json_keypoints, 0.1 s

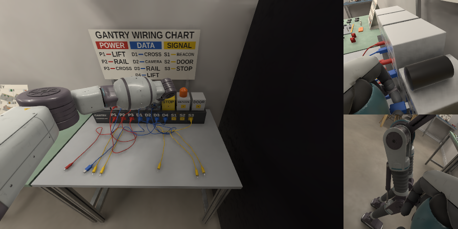R -25 -471 12, -4 0 -100, 2 100 0, 12, tips 24 36 133, 26 81 136, 8 54 93. L 891 132 139, 39 -4 -92, -3 -100 2, 3, tips 21 -41 132, 27 -73 136, 9 -56 78. Base. Head 0 37. Camera 201 1 606, 80 0 -60, 0 -100 0
{"right": {"points": [-21.1, -470.8, 132.1, -25.7, -486.4, 12.2, -25.2, -454.8, 12.2], "thumb": [24.2, 35.7, 133.3], "index": [26.0, 81.0, 135.5], "middle": [8.3, 54.5, 92.9]}, "left": {"points": [843.8, 136.4, 249.5, 890.8, 120.5, 139.7, 891.5, 143.6, 139.1], "thumb": [21.3, -40.8, 132.1], "index": [26.7, -72.6, 135.8], "middle": [8.6, -56.1, 78.4]}, "base": [0.0, 0.0, 0.000], "head": [0.000, 0.647]}

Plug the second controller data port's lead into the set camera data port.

{"right": {"points": [-19.3, -471.4, 131.9, -24.1, -486.8, 12.0, -23.6, -455.3, 12.0], "thumb": [23.9, 35.1, 133.3], "index": [26.0, 80.4, 135.4], "middle": [8.0, 54.6, 92.6]}, "left": {"points": [855.4, 135.3, 248.5, 902.1, 120.5, 138.5, 902.9, 140.5, 138.0], "thumb": [26.7, -57.9, 124.5], "index": [30.9, -54.4, 125.1], "middle": [8.6, -56.0, 78.5]}, "head": [-0.003, 0.647]}
